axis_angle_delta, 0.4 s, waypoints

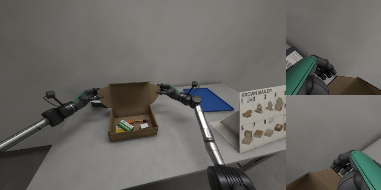R 643 -202 989, 17 99 0, 99 -17 0, 49, tips 15 14 125, 21 78 125, 4 79 125, -12 79 122, -28 81 110. L 642 135 987, 18 -98 0, -98 -18 0, 49, tips 15 -14 125, 21 -77 125, 4 -78 126, -12 -79 122, -27 -80 109. Base. Head -10 26. Camera 157 -16 1292, 81 -16 -56, -17 -98 3

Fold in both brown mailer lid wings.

right position: 0.0 0.0 0.0; rotation: -0.11 -0.06 -0.99 0.5; gripper: 3.5; thumb: 0.0 0.6 0.0; index: 0.0 -0.8 0.0; middle: 0.0 -0.8 0.0; ring: 0.0 -0.8 0.0; little: 0.0 -0.6 0.0
left position: 0.0 0.0 0.0; rotation: 0.17 0.47 -0.87 0.6; gripper: 3.5; thumb: 0.0 -0.7 0.0; index: 0.0 0.7 0.0; middle: 0.0 0.9 0.0; ring: 0.0 0.8 0.0; little: 0.0 0.8 0.0
base: 0.0 0.0 0.0
